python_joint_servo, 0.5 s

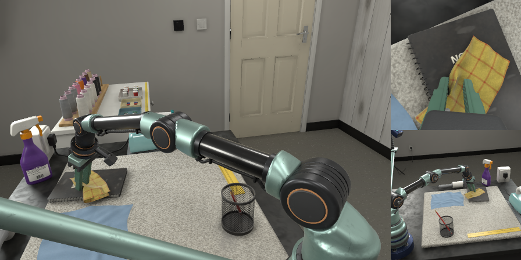R joints -43 79 25 52 -16, 507 467 817, 29 27 -92, 84 -54 11, 20. Camera -256 231 1293, 90 -14 -40, -17 -99 -4
arm.servo_j([-0.744, 1.377, 0.445, 0.910, -0.278])
arm.gripper.move(0.020)

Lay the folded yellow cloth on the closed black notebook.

arm.servo_j([-0.743, 1.252, 0.589, 0.888, -0.277])
arm.gripper.move(0.028)
